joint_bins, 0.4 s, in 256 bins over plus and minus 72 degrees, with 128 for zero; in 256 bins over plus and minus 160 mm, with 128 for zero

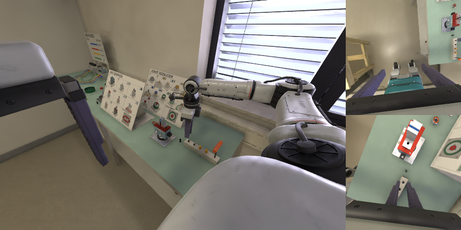R joints 62 87 -67 102 -93 85 -2, 380 -490 87, 1 0 -100, 30 -95 0, 24. L joints 124 9 -80 95 -54 100 -87, 304 -25 364, 0 0 -100, 0 -100 0, 128. Torso joints 405. Base. Head -50 35. Camera 126 -67 541, 53 -63 -57, -77 -64 0

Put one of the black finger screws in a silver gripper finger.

124 127 125 127 126 122 127 49 128 128 128 128 128 128 128 255 128 128 128 128 128 128
